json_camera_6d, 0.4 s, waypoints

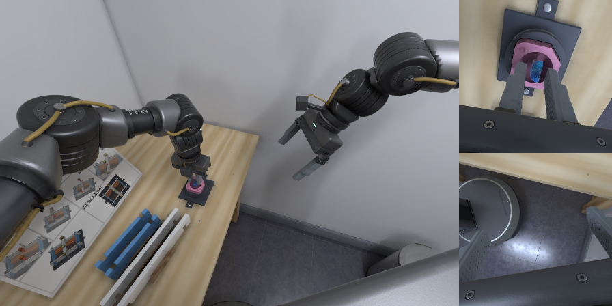R 159 10 559, -50 62 61, -14 -75 65, 110. L -118 90 736, 0 65 76, 95 24 -20, 22. Base. Head -14 49. Camera 682, 0 -66 -75
{"right": {"position": [0.159, 0.010, 0.559], "rotation": [-0.856, -0.237, -0.459, -0.142, -0.746, 0.650], "gripper": 0.110}, "left": {"position": [-0.118, 0.090, 0.736], "rotation": [0.315, -0.720, 0.618, 0.949, 0.240, -0.205], "gripper": 0.022}, "base": [0.000, 0.000, 0.000], "head": [-0.251, 0.852]}

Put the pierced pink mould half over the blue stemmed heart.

{"right": {"position": [0.159, 0.010, 0.559], "rotation": [-0.857, -0.236, -0.459, -0.142, -0.746, 0.650], "gripper": 0.110}, "left": {"position": [-0.118, 0.078, 0.722], "rotation": [0.315, -0.719, 0.619, 0.949, 0.239, -0.205], "gripper": 0.046}, "base": [0.000, 0.000, 0.000], "head": [-0.249, 0.851]}
